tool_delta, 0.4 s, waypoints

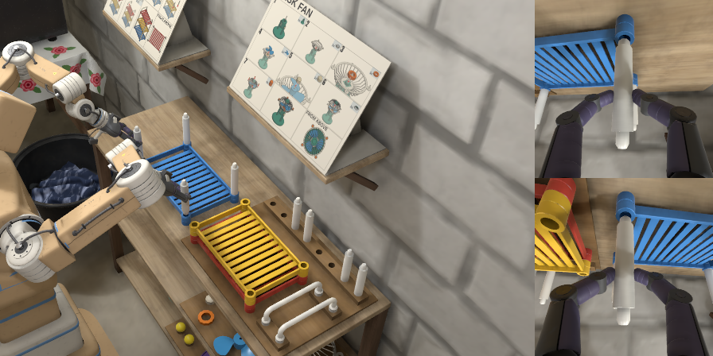R -193 1396 1429, 50 74 44, -65 -1 76, 16, tips 0 -16 145, 0 17 145. L -369 1397 1674, 61 74 30, -48 4 88, 16, tips 0 16 145, 0 -17 146. Base. Camera 1528, 3 68 73, 100 -4 0

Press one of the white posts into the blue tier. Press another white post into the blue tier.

R506500508501499500486t500529484i500458473 L506502507500500500485t500471484i500544470 B500500500
